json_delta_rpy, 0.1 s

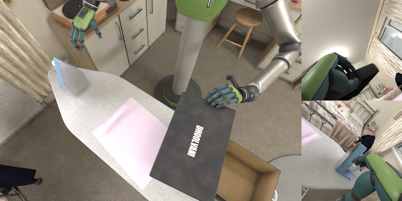R 556 -321 1081, 14 -1 -99, 98 -11 14, 96, tips 15 -12 123, 21 106 124, 4 106 125, -12 107 121, -28 105 102. L 557 256 1051, 78 -59 -20, -13 17 -98, 21, tips 17 -35 125, 21 -69 125, 4 -73 126, -13 -70 121, -27 -67 109. Camera 900 217 1588, -39 -25 -89, -51 86 -2

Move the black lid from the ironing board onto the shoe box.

{"left": {"position": {"x": 0.8, "y": 20.7, "z": -0.9}, "rotation": {"roll": 0.0, "pitch": 0.0, "yaw": 0.2}, "grip": 0.01, "thumb": {"thumb_x": 0.2, "thumb_y": -1.1, "thumb_z": -0.5}}}
